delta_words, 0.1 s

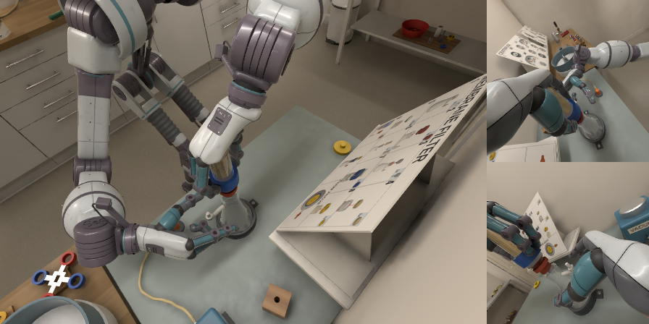R -121 562 269, 69 26 67, 70 -1 -72, 68, tips 22 -3 153, 22 117 156, 9 54 93. L -86 453 310, 0 100 0, 67 0 74, 52, tips 21 -22 153, 30 -93 155, 5 -94 155. Camera 1525, -7 80 59, 100 9 0

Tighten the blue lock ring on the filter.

R up 6 away 1 tipaway 0 close 11t500510500i500496499m500499500 L up 1 close 15t501486498i499510498m501506498
